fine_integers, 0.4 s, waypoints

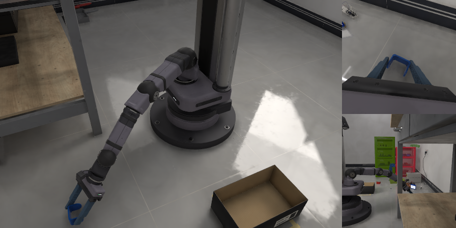R 726 338 47, 65 16 -74, 23 -97 -1, 75. Camera 635 1026 1073, -33 -68 -66, -90 44 0
72648,33765,4680,-28319,-3265,-10944,7456

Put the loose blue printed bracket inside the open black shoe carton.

72656,33646,10734,-28339,-3258,-10903,6494
